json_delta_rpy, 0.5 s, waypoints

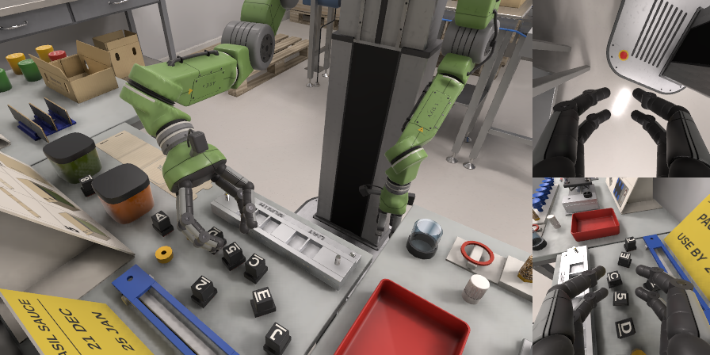R 617 98 931, 19 78 -60, 97 -24 0, 42, tips 18 -29 146, 18 29 147, -18 29 147, -18 -28 147. L 127 194 577, 0 0 -100, -93 -36 0, 30, tips 18 23 147, 18 -23 146, -18 -23 146, -18 23 146. Base. Camera 844 365 1317, -59 -50 -64, -63 78 -3

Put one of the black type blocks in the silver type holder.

{"right": {"position": {"x": 1.4, "y": -0.4, "z": -27.6}, "rotation": {"roll": 0.1, "pitch": -0.1, "yaw": 0.0}, "grip": 0.23, "thumb": {"thumb_x": 0.0, "thumb_y": 5.2, "thumb_z": 0.0}, "index": {"index_x": 0.0, "index_y": -4.8, "index_z": 0.0}, "middle": {"middle_x": 0.0, "middle_y": -4.8, "middle_z": 0.0}, "ring": {"ring_x": 0.0, "ring_y": 4.6, "ring_z": -0.1}}, "left": {"position": {"x": -0.2, "y": -0.1, "z": 0.1}, "thumb": {"thumb_x": 0.0, "thumb_y": 0.3, "thumb_z": 0.3}, "index": {"index_x": 0.0, "index_y": 0.1, "index_z": 0.7}, "middle": {"middle_x": 0.0, "middle_y": 0.1, "middle_z": 0.7}, "ring": {"ring_x": 0.0, "ring_y": -0.2, "ring_z": 0.7}}, "base": {"forward": 0.1, "left": 0.1, "turn_left": 0.0}}
